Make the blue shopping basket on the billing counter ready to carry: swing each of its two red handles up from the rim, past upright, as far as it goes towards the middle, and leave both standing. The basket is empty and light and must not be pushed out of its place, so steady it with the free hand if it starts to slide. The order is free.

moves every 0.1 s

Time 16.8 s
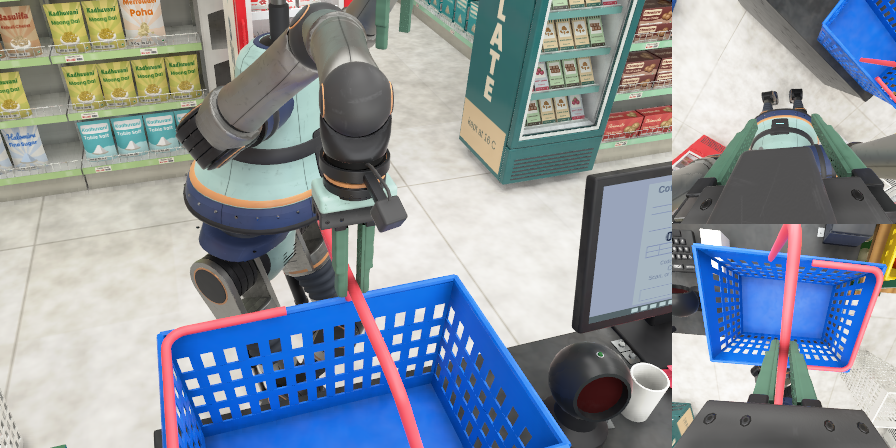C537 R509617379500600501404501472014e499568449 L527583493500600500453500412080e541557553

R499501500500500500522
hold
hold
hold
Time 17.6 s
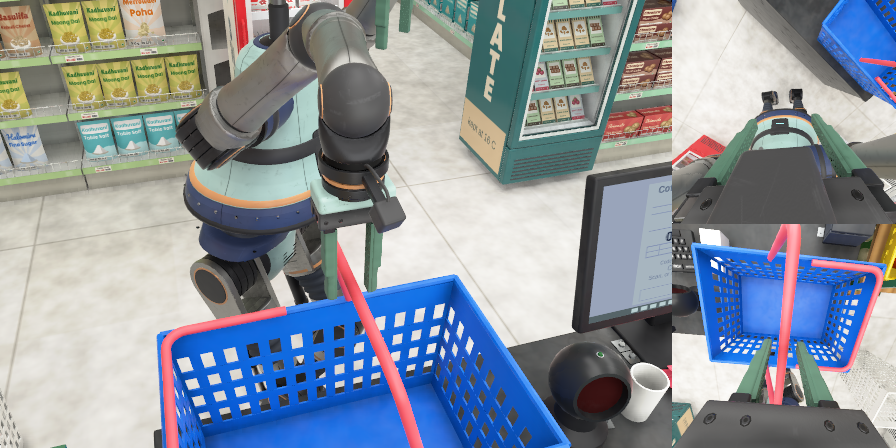C537 R509617379500600501404501472036e499568450 L526583493500600500453500412080e541557553

R500497500
R501493500
R500489500
R499488500
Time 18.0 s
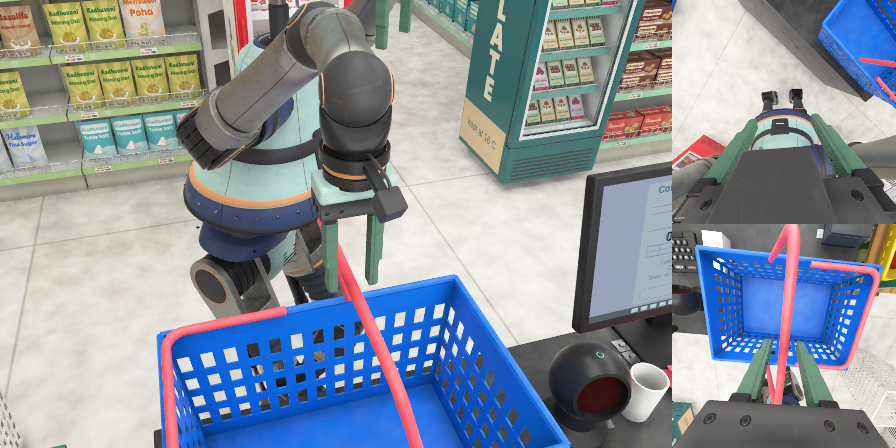C537 R509614379500600501404501472036e499567449 L527583493500600500453500412080e541557553

R497488499
R495488498
R491489497
R486491497
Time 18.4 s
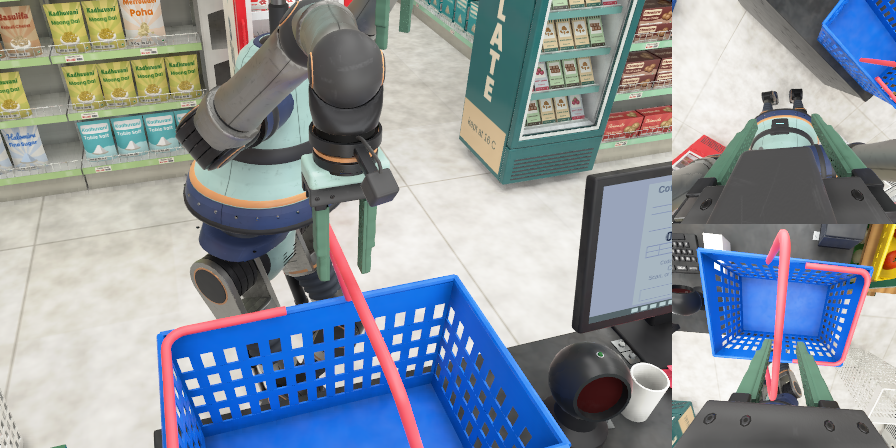C537 R506609379500600501404501472036e496566448 L527583493500600500453500412080e541557553

R480496495500500501500
R474501492500500503500
R469507490499500505500
R466512490498500506500
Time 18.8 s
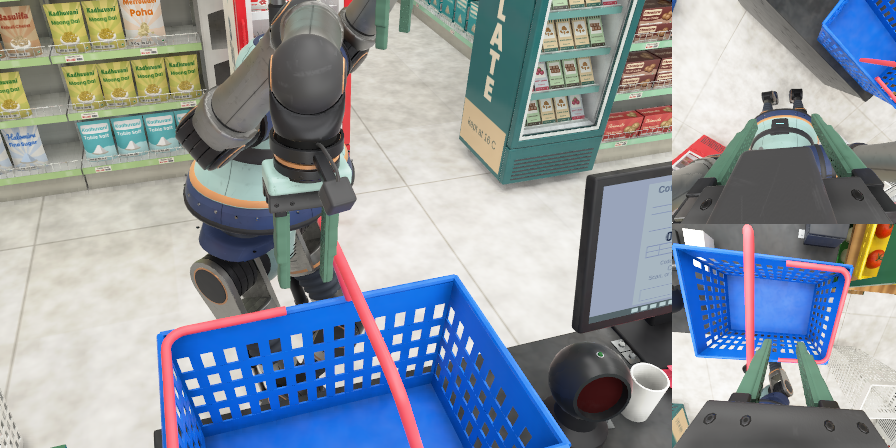C537 R494610375495600500404496472036e494565446 L526583493500600500453500412080e541557553

R466516491498500507500e499500499
R466520491498500508500
R468522491498500508500
R470524490497500508500
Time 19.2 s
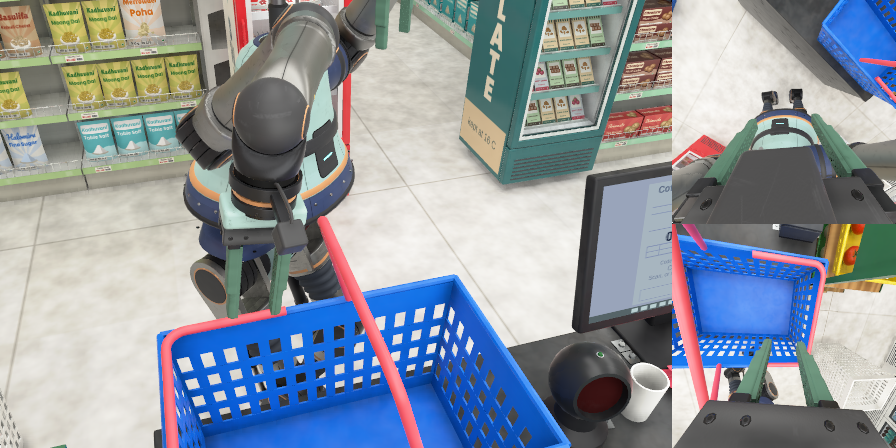C537 R480619371484599497405484473036e494566444 L526583493500600500453500412080e541557553

R473526491497500508500
R474528492498500508500
R474529492498500508500
R474530493498500508500
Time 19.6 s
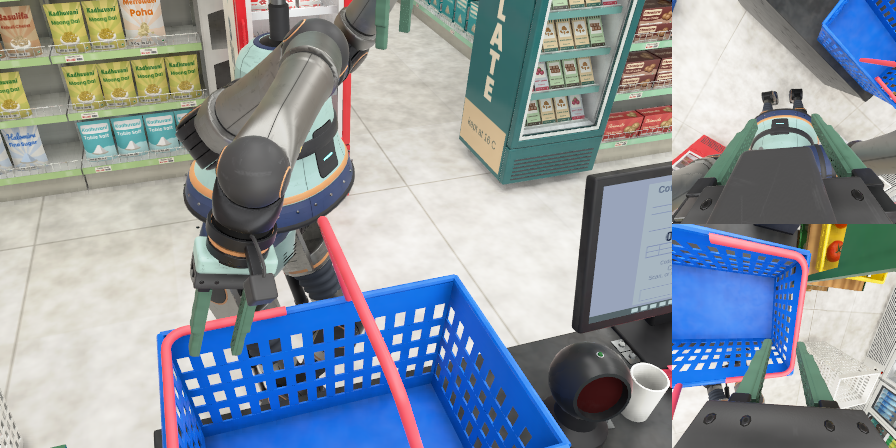C537 R469631367473596494408472473036e498571442 L526583493500600500453500412080e541557553

R476531494497500507500
R479531495497500507500e506512494
R482529496498500507500
R485526496499500506500
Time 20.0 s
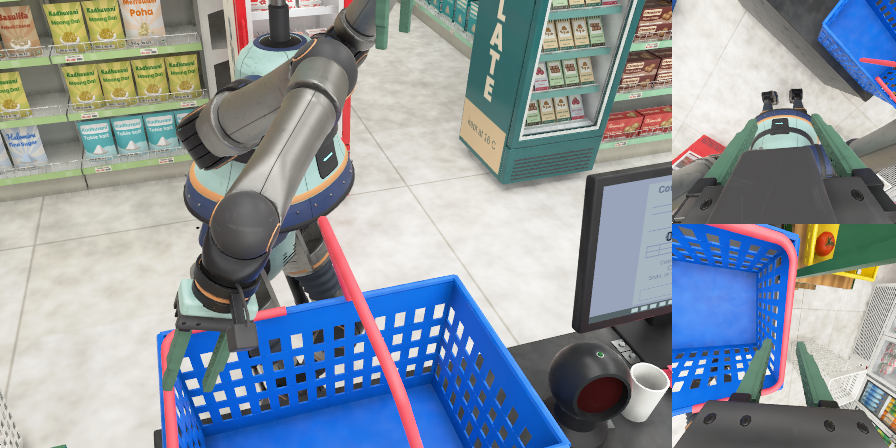C537 R460644365463593491411462474036e500576439 L526583493500600500453500412080e541557552

R488523497499500505500
R491519497498500503500
R494513498499500502500
R496509499
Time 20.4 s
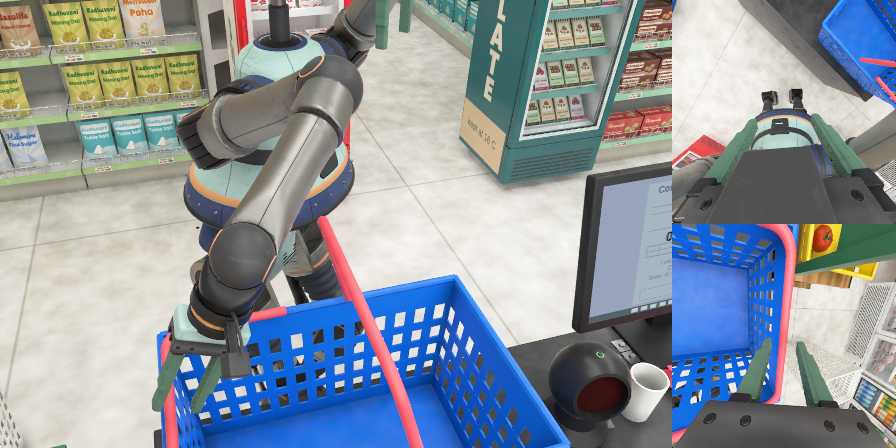C537 R456652364459591490413458475036e502581436 L526583493500600500453500412080e541557552

R498505500
hold
R500500500
hold
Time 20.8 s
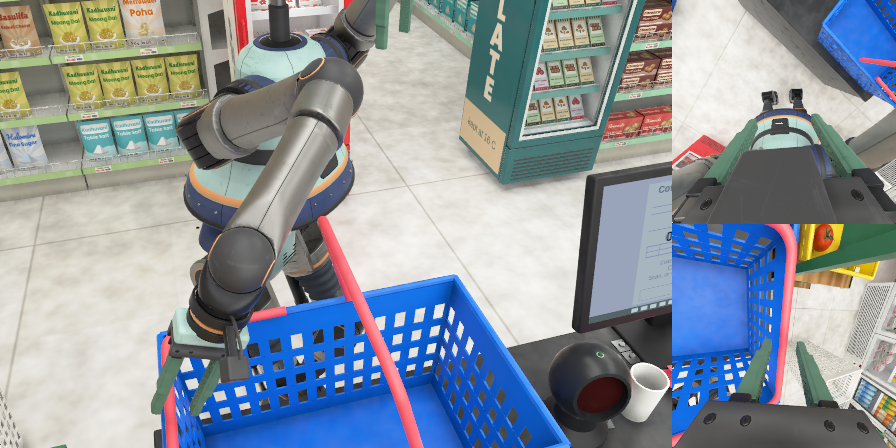C537 R456653364459591490413458475036e502581436 L526583493500600500453500412080e541557552

hold
R499502500
R498505500500500500497
R497508499
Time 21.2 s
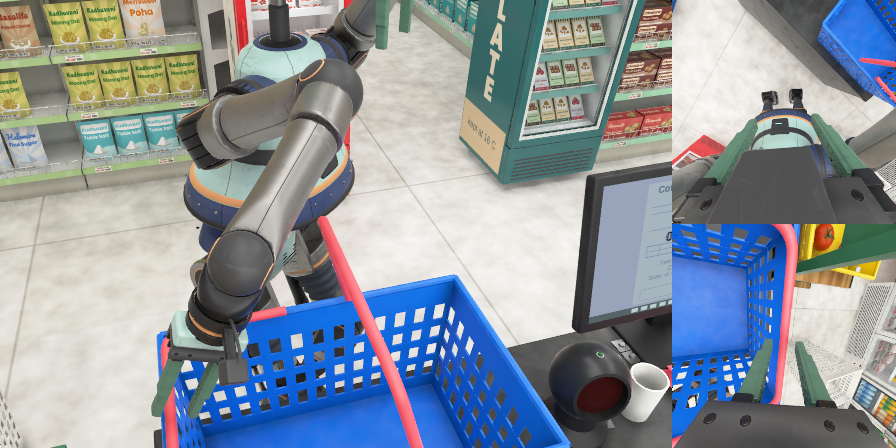C537 R455654364459591490413458475033e502582436 L526583493500600500453500412080e541557552

R496510498
R495510499
R496510500
R497508499
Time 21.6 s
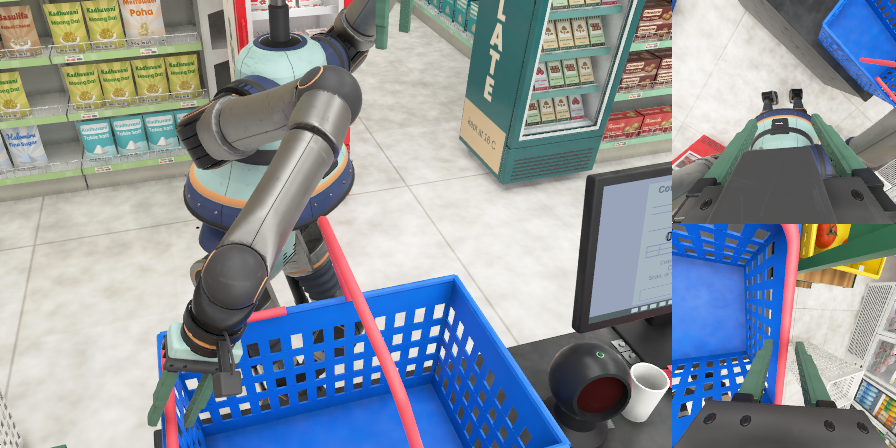C537 R454658363459591490413458475033e502583434 L526583493500600500453500412080e541557552

R498506499
hold
hold
R500500500500500500497
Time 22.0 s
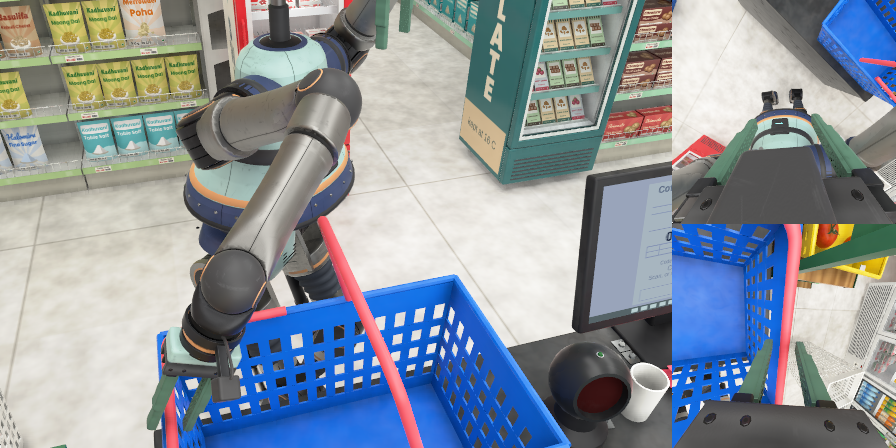C537 R453659363459591490413458475033e502584433 L527583493500600500453500412080e541557552

hold
hold
R500500500500500500497
hold
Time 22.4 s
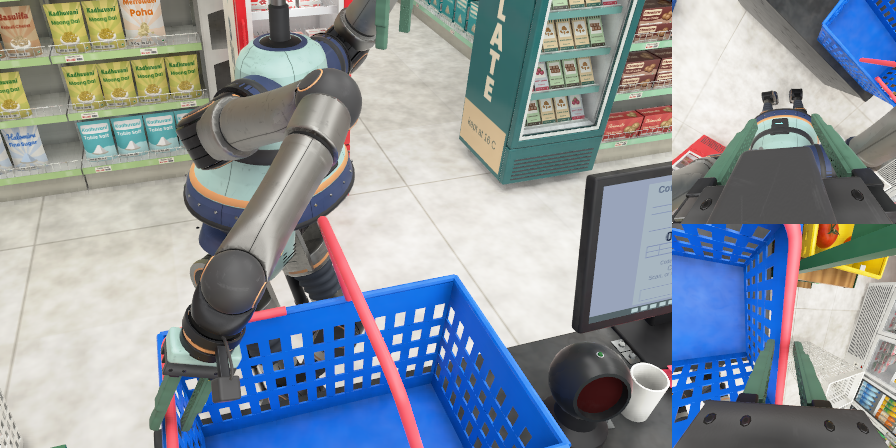C537 R453659363459591490413458475027e502584433 L527583493500600500453500412080e541557552

hold
R500500500500500500497
hold
R500499500500500500497
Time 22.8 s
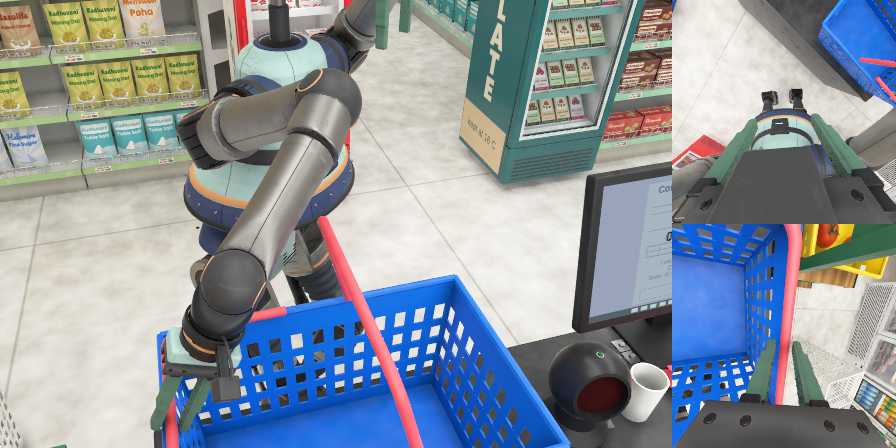C537 R453659363459591490413458475021e502584433 L526583493500600500453500412080e541557552

hold
R500500499500500500497
hold
R500500500500500500497
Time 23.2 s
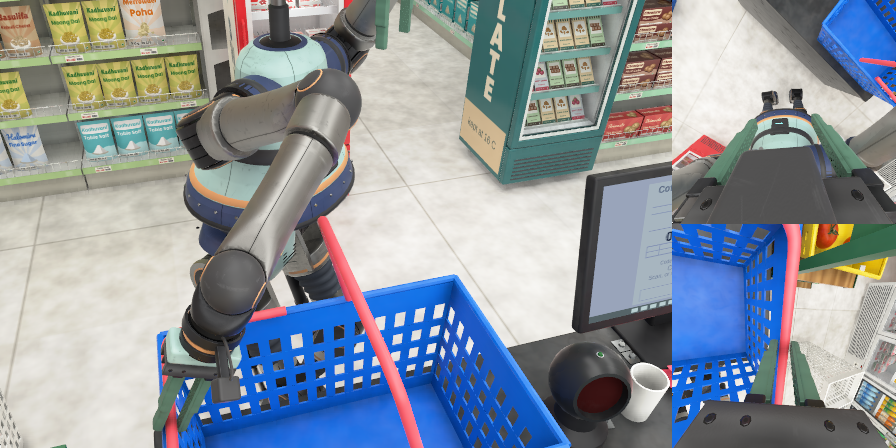C537 R453659363459591490413458475015e502584433 L526583493500600500453500412080e541557552

hold
R500500501500500500497
hold
hold
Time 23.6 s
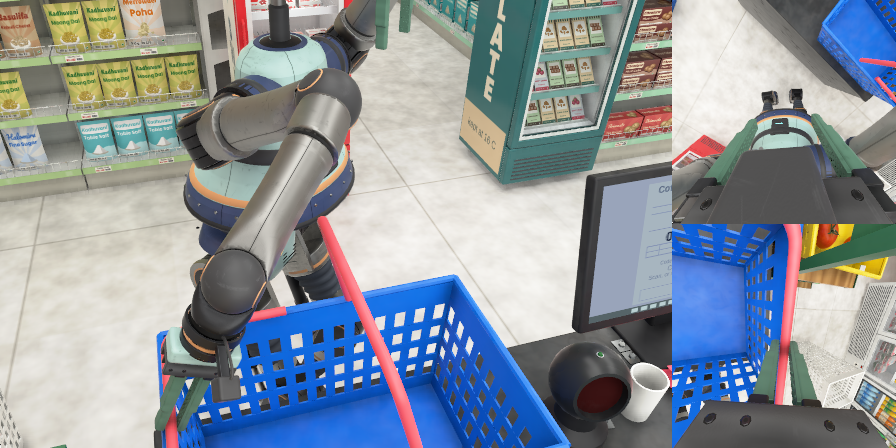C537 R453659363459591490413458475014e502584433 L526583493500600500453500412080e541557552

R500500500
hold
hold
R500498500
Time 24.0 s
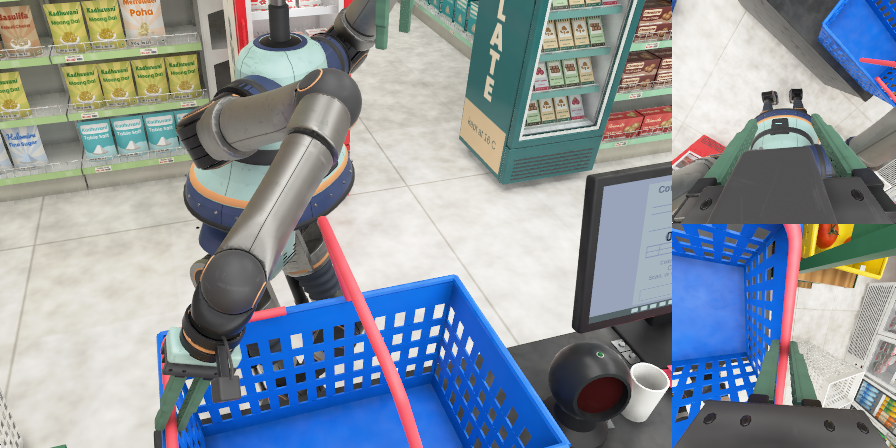C537 R453659363459591490413458475014e502584433 L526583493500600500453500412080e541557552

R500495500
R500492500
R501489500
R501486501
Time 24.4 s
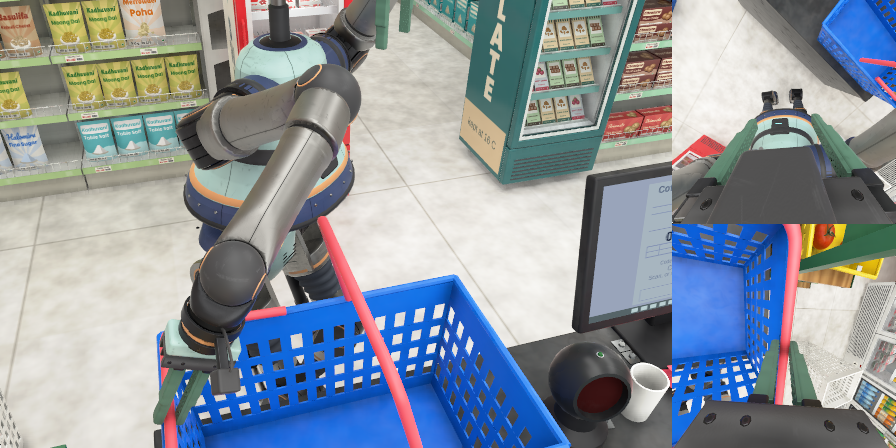C537 R453655363459591490413458475014e502583434 L526583493500600500453500412080e541557552

R502484501
R503483501
R503483501
R504483500
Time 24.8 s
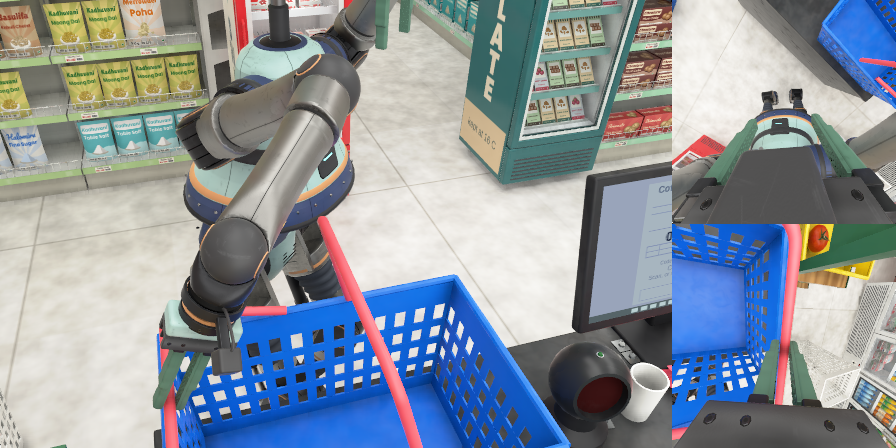C537 R455648364459591490413458475014e501580436 L526583493500600500453500412080e541557552

R504483500
R505483501
R505483502
R506485502
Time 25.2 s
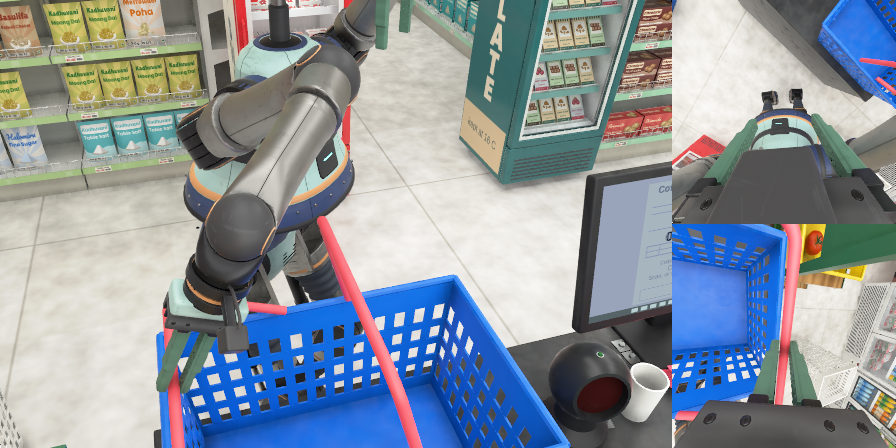C537 R457641364459591490413458475014e501578438 L527583493500600500453500412080e541557552

R505487501
R504490501
R503493500
R502496500
